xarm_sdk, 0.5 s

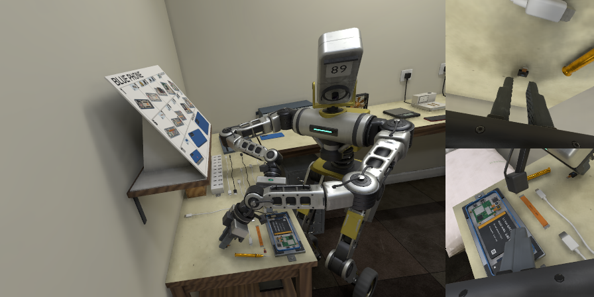R 441 -18 56, 67 41 -62, 52 -85 0, 0. L 638 -60 24, 49 -37 -79, 60 80 0, 20. Base. Camera 899 425 612, -51 -75 -41, -77 62 -17
right.set_servo_cartesian([441.1, -17.7, 56.4, 179.6, -51.8, 31.6])
right.set_gripper_position(0)
left.set_servo_cartesian([638.1, -59.6, 24.2, 180.0, 37.9, 142.8])
left.set_gripper_position(155)
base.move(0.0, 0.0, 0.0)

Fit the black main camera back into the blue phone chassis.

right.set_servo_cartesian([441.0, -17.7, 56.4, 179.6, -51.8, 31.6])
left.set_servo_cartesian([638.4, -60.8, 20.1, 179.9, 37.9, 142.8])
base.move(-0.1, 0.0, 0.0)
